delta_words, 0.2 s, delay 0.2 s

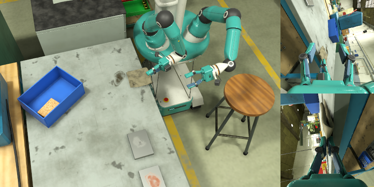R 64 1345 1042, -83 17 -53, 17 98 5, 3. L 265 1222 899, -93 17 -33, -27 -92 28, 60. Camera 2222, 1 83 56, 100 -1 0

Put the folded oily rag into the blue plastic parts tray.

R left 3 up 28 near 1 tipaway 3 tipright 13 close 3 L right 0
